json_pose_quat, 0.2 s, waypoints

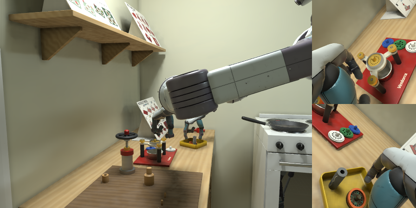R 657 -485 54, 0 0 -100, 92 40 0, 43, tips 22 13 153, 21 100 155, 9 54 93. L 703 -49 149, 0 -1 -100, -91 40 -1, 22, tips 24 -29 133, 25 -88 135, 9 -55 93. Base. Camera 282 1089 457, 37 -92 -12, -93 -37 -1
{"right": {"position": [0.657, -0.485, 0.054], "rotation": [0.000, -0.547, -0.837, 0.001], "gripper": 0.043, "thumb": [0.022, 0.013, 0.153], "index": [0.021, 0.100, 0.155], "middle": [0.009, 0.054, 0.093]}, "left": {"position": [0.703, -0.049, 0.149], "rotation": [0.000, 0.545, -0.838, 0.005], "gripper": 0.022, "thumb": [0.024, -0.029, 0.133], "index": [0.025, -0.088, 0.135], "middle": [0.009, -0.055, 0.093]}, "base": [0.000, 0.000, 0.000]}

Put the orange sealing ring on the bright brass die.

{"right": {"position": [0.657, -0.485, 0.052], "gripper": 0.036, "thumb": [0.022, 0.018, 0.153], "index": [0.022, 0.096, 0.155], "middle": [0.009, 0.054, 0.092]}, "left": {"position": [0.690, -0.035, 0.149], "rotation": [0.003, 0.541, -0.841, 0.002], "gripper": 0.024, "thumb": [0.024, -0.028, 0.133], "middle": [0.009, -0.055, 0.092]}}
